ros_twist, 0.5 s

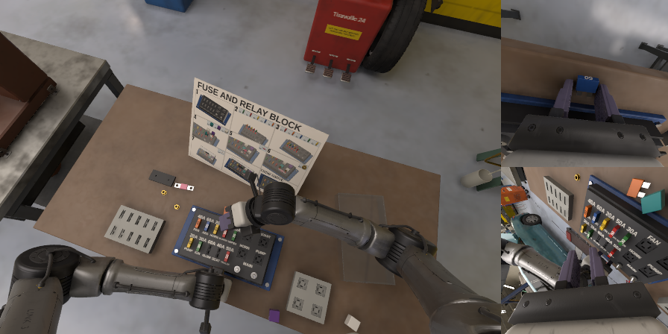R 315 29 1023, 0 71 -71, 0 -71 -71, 19. L 169 103 853, 0 0 -100, 48 88 0, 38. Base. Head -11 69. Camera 215 -11 1660, 36 -7 -93, -20 -98 0

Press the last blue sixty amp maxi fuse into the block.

right_twist: {linear: {x: 0.000, y: 0.000, z: 0.000}, angular: {x: 0.00, y: 0.00, z: 0.00}}
right_gripper: {position: 0.019}
left_twist: {linear: {x: 0.005, y: -0.002, z: 0.000}, angular: {x: 0.00, y: 0.00, z: 0.00}}
left_gripper: {position: 0.000}
cmd_vel: {linear: {x: 0.000, y: 0.000}, angular: {z: 0.000}}
head: {pan: 0.00, tilt: 0.00}
